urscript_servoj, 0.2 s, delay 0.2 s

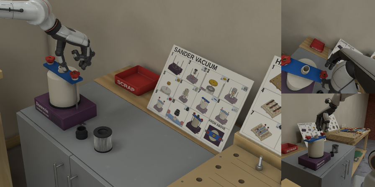R joints 38 -13 111 -3 54 -34, 484 -259 262, 0 0 -100, 92 -40 0, 48, tips 21 32 176, 33 101 178, 9 101 178, -14 57 94, -31 56 84. Torso joints 402. Base. Camera -686 -1413 1114, 70 50 -51, 59 -81 1
servoj([0.6551, -0.2264, 1.9458, -0.0448, 0.9377, -0.5894])
rq_move(165)
set_thumb([0.021, 0.032, 0.176])
set_index([0.033, 0.101, 0.178])
set_middle([0.009, 0.101, 0.178])
set_ring([-0.014, 0.057, 0.094])
set_little([-0.031, 0.056, 0.084])
set_torso([0.402])
set_base([0.000, 0.000, 0.0000])

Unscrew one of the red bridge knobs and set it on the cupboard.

servoj([0.6569, -0.2192, 1.9977, -0.0109, 0.8701, -0.5900])
rq_move(184)
set_thumb([0.021, 0.037, 0.176])
set_index([0.033, 0.095, 0.178])
set_middle([0.009, 0.095, 0.178])
set_little([-0.030, 0.056, 0.084])
